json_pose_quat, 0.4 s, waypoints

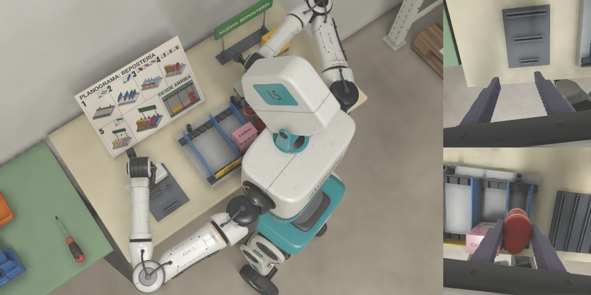R 314 -140 206, 7 -2 -100, -30 -96 0, 49. L 350 331 193, 0 0 -100, -21 -98 0, 64. Base. Camera -198 576 1852, 27 -29 -92, -77 -63 -3
{"right": {"position": [0.314, -0.140, 0.206], "rotation": [0.007, 0.988, -0.150, 0.039], "gripper": 0.049}, "left": {"position": [0.350, 0.331, 0.193], "rotation": [0.000, 0.995, -0.105, 0.000], "gripper": 0.064}, "base": [0.000, 0.000, 0.000]}

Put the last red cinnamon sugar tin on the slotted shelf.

{"right": {"position": [0.306, -0.137, 0.202], "rotation": [0.006, 0.988, -0.150, 0.034], "gripper": 0.040}, "left": {"position": [0.351, 0.331, 0.193], "rotation": [0.002, 0.994, -0.105, 0.003]}}
